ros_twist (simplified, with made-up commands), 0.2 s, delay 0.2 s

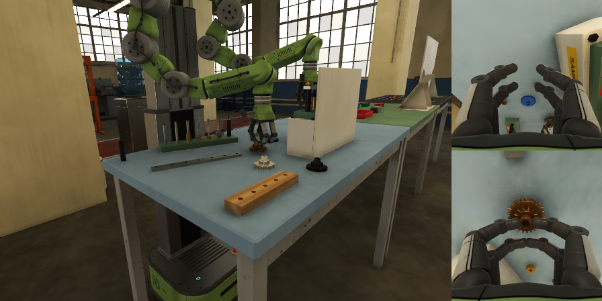R 366 47 886, 0 0 -100, -93 36 0, 12, tips 18 -14 131, 18 14 131, -18 5 130, -18 -7 130. L 365 397 1005, 0 0 -100, 92 -38 0, 30, tips 18 23 147, 18 -23 147, -18 -23 147, -18 23 147. Base. Camera 903 -686 1118, -68 68 -27, 71 70 -3

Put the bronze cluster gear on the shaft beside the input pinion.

right_twist: {linear: {x: 0.004, y: 0.004, z: 0.005}, angular: {x: 0.00, y: 0.00, z: 0.00}}
right_gripper: {position: 0.000}
right_thumb: {thumb_x: 0.000, thumb_y: 0.000, thumb_z: 0.000}
right_index: {index_x: 0.000, index_y: 0.000, index_z: 0.000}
right_middle: {middle_x: 0.000, middle_y: 0.000, middle_z: 0.000}
right_ring: {ring_x: 0.000, ring_y: 0.000, ring_z: 0.000}
left_twist: {linear: {x: 0.000, y: 0.000, z: 0.000}, angular: {x: 0.00, y: 0.00, z: 0.00}}
left_gripper: {position: 0.030}
left_thumb: {thumb_x: 0.000, thumb_y: 0.000, thumb_z: 0.000}
left_index: {index_x: 0.000, index_y: 0.000, index_z: 0.000}
left_middle: {middle_x: 0.000, middle_y: 0.000, middle_z: 0.000}
left_ring: {ring_x: 0.000, ring_y: 0.000, ring_z: 0.000}
cmd_vel: {linear: {x: 0.000, y: 0.000}, angular: {z: 0.00}}
